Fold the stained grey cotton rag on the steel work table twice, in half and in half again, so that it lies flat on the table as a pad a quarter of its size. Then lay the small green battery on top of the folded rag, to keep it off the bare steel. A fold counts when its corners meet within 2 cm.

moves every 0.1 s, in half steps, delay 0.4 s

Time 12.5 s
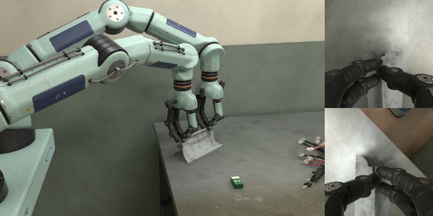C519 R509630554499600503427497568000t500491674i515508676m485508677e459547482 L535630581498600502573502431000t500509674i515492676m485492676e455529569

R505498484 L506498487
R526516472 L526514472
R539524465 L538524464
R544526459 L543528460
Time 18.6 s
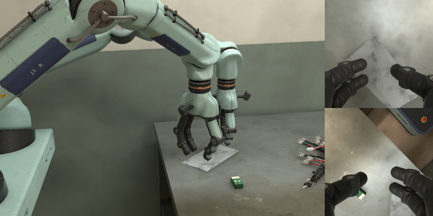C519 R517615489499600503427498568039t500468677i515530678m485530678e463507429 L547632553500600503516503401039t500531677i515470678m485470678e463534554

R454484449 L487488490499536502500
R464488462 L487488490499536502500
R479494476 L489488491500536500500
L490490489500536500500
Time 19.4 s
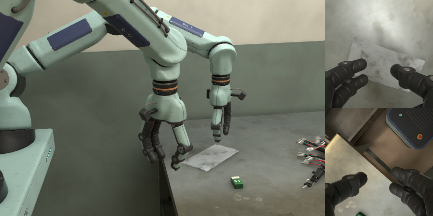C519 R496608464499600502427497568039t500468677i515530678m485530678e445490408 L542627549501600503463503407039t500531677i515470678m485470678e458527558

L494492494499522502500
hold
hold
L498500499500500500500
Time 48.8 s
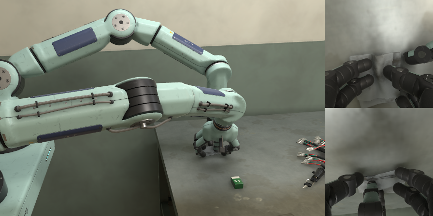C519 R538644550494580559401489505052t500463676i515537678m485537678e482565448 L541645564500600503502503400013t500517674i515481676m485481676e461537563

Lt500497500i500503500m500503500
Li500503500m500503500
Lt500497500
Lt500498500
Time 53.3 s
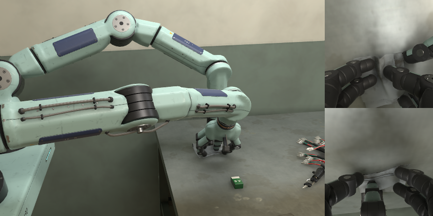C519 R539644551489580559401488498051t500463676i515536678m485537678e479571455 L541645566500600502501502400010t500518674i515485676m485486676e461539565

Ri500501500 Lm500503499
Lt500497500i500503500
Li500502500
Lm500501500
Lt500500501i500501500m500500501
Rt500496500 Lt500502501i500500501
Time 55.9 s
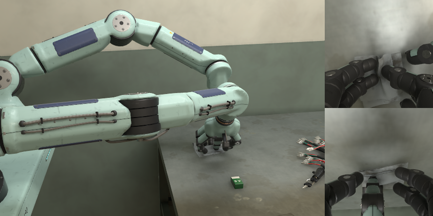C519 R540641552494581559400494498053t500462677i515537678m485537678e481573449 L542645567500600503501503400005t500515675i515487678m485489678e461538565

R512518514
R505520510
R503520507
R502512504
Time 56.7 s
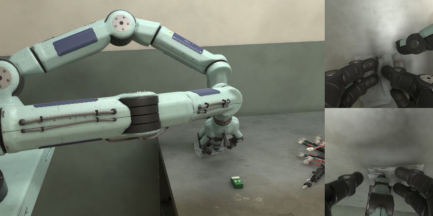C519 R543643556504581559400507498052t500462677i515536678m485537678e481573450 L542645567500600502501502400005t500516676i515487678m485489678e461538565

L500502507469500500500
R500506500 L500500504469500500500
R500506496i500501501 L502500501479500499500
R500506493
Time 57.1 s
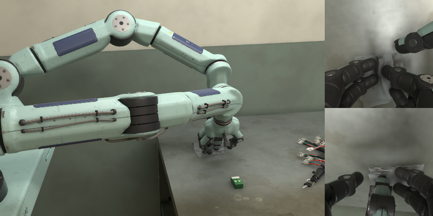C519 R543643555504581559400506498052t500462677i515536678m485537678e481573451 L541645567500600499501499400005t500516676i515487678m485489678e460539566

R500506488
R499506486
R498506487i500502501 L500502500
R500506488
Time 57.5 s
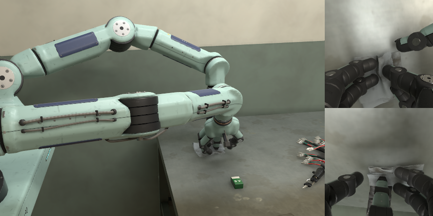C519 R543643556504581559400506498052t500462677i515536678m485537678e481573450 L542645567500598481501481402006t500517676i515488677m485489677e459545574

Ri500503501
hold
hold
L499502497512500500500t500498499i500502500m500502500
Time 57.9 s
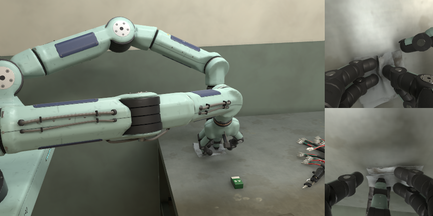C519 R543643553504581559400506498052t500462677i515535678m485537678e482572447 L542645567501598480501480402006t500517676i515488677m485489677e459545574

L499502497521500501500t500495498i500504499m500504499
Ri500503501 L501502498t500491497i500506498m500506498
L501502503506500501500t500492497
L500504507i500505499m500504499
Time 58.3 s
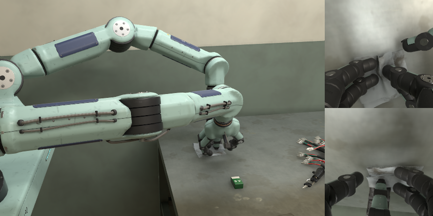C519 R543643553504581559400506498052t500462677i515536678m485537678e482572446 L542645567501598480501480402006t500517676i515488677m485489677e458545574

Ri500503500 L500502504t500496498i500504499m500504499
hold
Lt500495499
Ri500504501 L502496501
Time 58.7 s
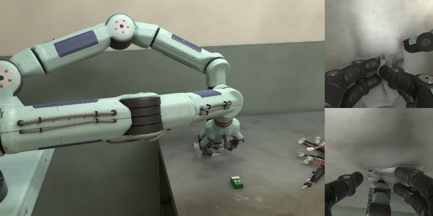C519 R543643552504581559400506498052t500462677i515536678m485537678e482572446 L542645567500599489501489401000t500511674i515492676m485494676e460542570

L502492501
L500486500i500504499m500504499
L500484500t500494498
L501488498
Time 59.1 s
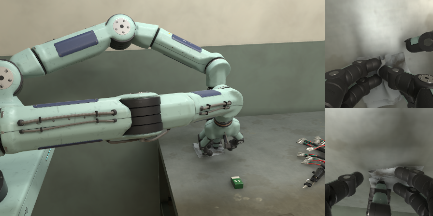C519 R543643553504581559400506498052t500462677i515536678m485537678e482572446 L541645568500599489501489401000t500511674i515493676m485495676e460542571

Li500505498m500505498
L500500500
hold
hold
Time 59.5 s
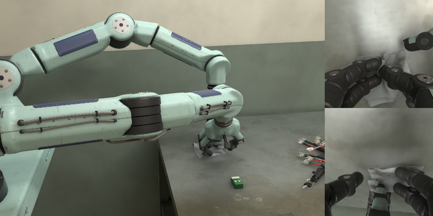C519 R543643553504581559400506498053t500462677i515537678m485537678e482572446 L541643568500599490501490401000t500511675i515493677m485494677e459541570

hold
Ri500503502 L498494503
L496488507
L497484510
L497482510
L495482509507500500500
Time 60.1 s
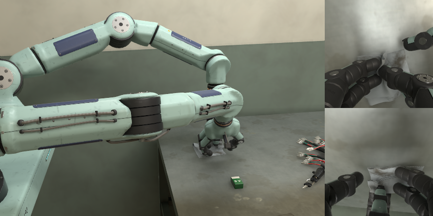C519 R543643553504581559400506498053t500462677i515537678m485537678e482572446 L541642568500599490501490401000t500510675i515493677m485494677e459541570

L496482507514500499500
L497480501517500499500
Ri500504500 L497482501518500501500
L498488499
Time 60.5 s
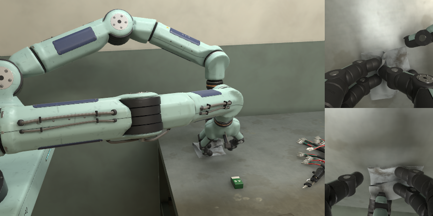C519 R543643552504581559400506498052t500462677i515536679m485537678e482572446 L541638570500600490501490400000t500510675i515493677m485494677e458538571

L502496501504500500500
hold
Ri500503501 L500500500
hold
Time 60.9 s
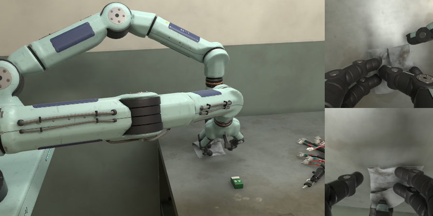C519 R543643552504581559400506498053t500462677i515537678m485537678e482572446 L540635571500600502501502400000t500510675i515493677m485494677e457532567

R499498497
R498486492
R499474478 L500500496
R501470463i500499500 L499500486
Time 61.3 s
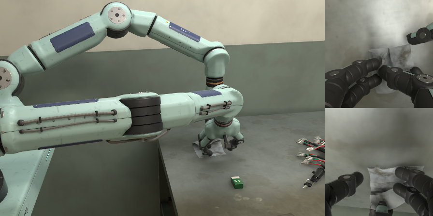C519 R543643552504581559400506498053t500462677i515537678m485537678e482572446 L540634571500600503501503400000t500510675i515493677m485494677e457532566

R502476454i500497499 L499500478
R500484458 L501500475
R499490471 L502500473e502500492
R498494487 L503502472e502502492
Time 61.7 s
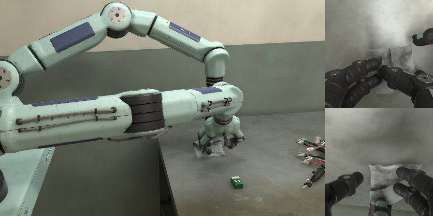C519 R543639549504581559400507498054t500462677i515539679m485537678e483569443 L540635570500600503501503400000t500510675i515493677m485494677e457532566

R499498497 L502502473e506502490
L502504478e503500490
L500504484e503502495
hold
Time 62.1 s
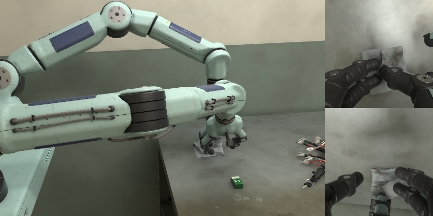C519 R543636542504581559400507498053t500462677i515537678m485537678e485565433 L540635565500600503501503400000t500510675i515493677m485494677e458531564

L501500498
hold
hold
hold
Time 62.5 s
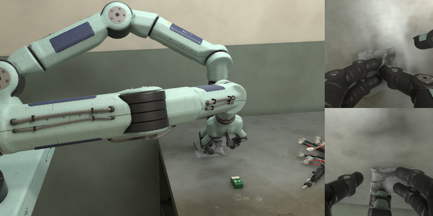C519 R543636542504581559400507498053t500462677i515537678m485537678e485565433 L541635561500600503501503400000t500510675i515493677m485494677e459532562

L500506500491500499500
L500512500481500500500
L499516502477500500500
L499516502477500500500
L499516502479500499500
L500516504482500499500
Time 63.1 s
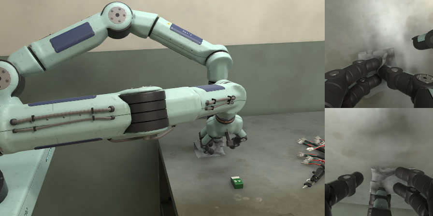C519 R543636542504581559400507498053t500462677i515537678m485537678e485565433 L541636560500600501501501400000t500510675i515493677m485494677e459532563

L500518507486500501500
L499518509490500501500
L499516509494500499500
L499510509
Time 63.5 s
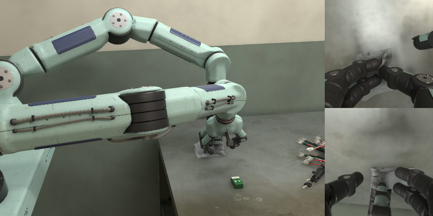C519 R543636542504581559400507498053t500462677i515537678m485537678e485565433 L541639560500599485501485401000t500510675i515493677m485494677e458538570

L499506506
hold
hold
hold
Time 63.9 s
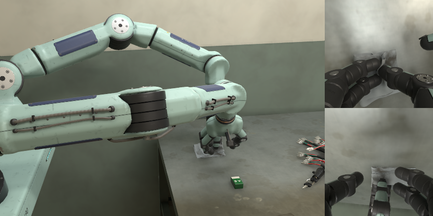C519 R543636542504581559400507498053t500462677i515537678m485537678e485565433 L541643562500597477501477403000t500510675i515493677m485494677e458543574

Lt500504499
hold
Lt500505499
Lt500506501
Lt500507501
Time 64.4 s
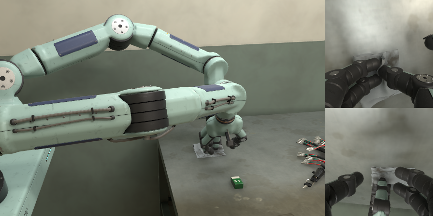C519 R543636542504581559400507498053t500462677i515537678m485537678e485565433 L541644563501597477501477403000t500511675i515493677m485494677e458543575

Lt500508502
Lt500507501
Lt500507501
Lt500507500i500501500
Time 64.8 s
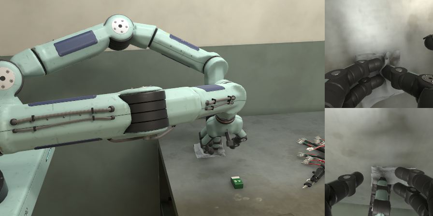C519 R543636542504581559400507498053t500462677i515537678m485537678e485565433 L541644563501597477501477403000t500518675i515497675m485499675e458543575

Lt500507500
Lt500507500
Lt500508500
Lt500508500
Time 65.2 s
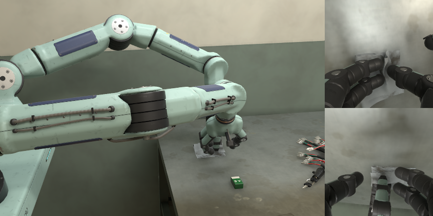C519 R543636542504581559400507498053t500462677i515537678m485537678e485565433 L541644563501597477501477403006t500526676i515498675m485499675e458543575

L500500500506500501500
L496498500518500501500
L493496500525500501500
L492498502526500499500
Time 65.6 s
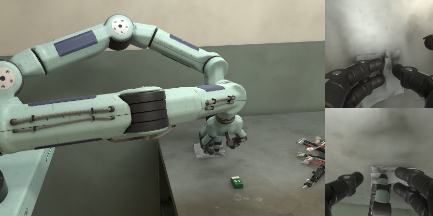C519 R543636542504581559400507498053t500462677i515537678m485537678e485565433 L541644563501597477501477403014t500536676i515499675m485499675e458543575

L495504501522500499500
L497510498513500501500
L499508497
hold
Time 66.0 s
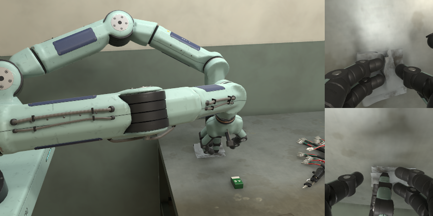C519 R543636542504581559400507498053t500462677i515537678m485537678e485565433 L540643563500599489501489401018t500540676i515499675m485499675e458539571

hold
hold
L501492503494500499500
L502482508487500499500
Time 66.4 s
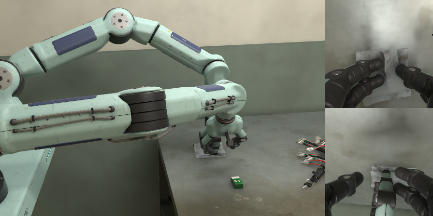C519 R543636542504581559400507498053t500462677i515537678m485537678e485565433 L539645563500600497501497400018t500540676i515499675m485499675e459537566

L505480519479500499500
L509486524474500501500
L511496528471500501500
L511502528472500500500
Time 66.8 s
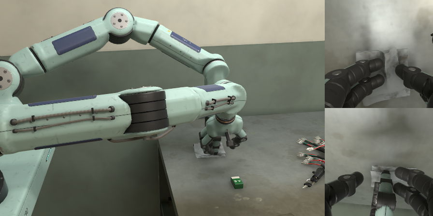C519 R543636542504581559400507498053t500462677i515537678m485537678e485565433 L539644563500600494501494400018t500540676i515499675m485499675e459537567

L507508523479500499500
L505516515487500499500
L504520505
L503516499500498500500
